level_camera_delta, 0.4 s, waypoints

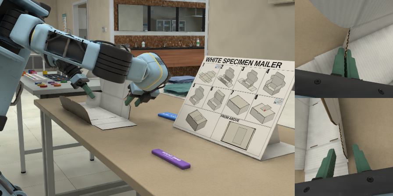R -61 257 1345, -49 63 60, 85 19 50, 35. L -266 274 1620, 63 76 -17, -13 -11 -99, 2. Base. Camera 331, 0 17 98, 100 0 0

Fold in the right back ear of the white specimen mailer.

R486519517500500500492 L500503501501500501498
